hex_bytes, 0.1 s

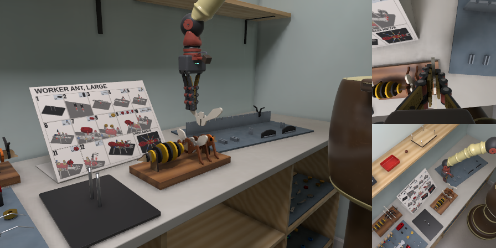R 23 156 982, 0 100 1, 78 -1 63, 5. Base. Camera 338, 0 23 97, 100 0 0

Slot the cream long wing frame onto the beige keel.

7657447F58198097C1FFF800800800
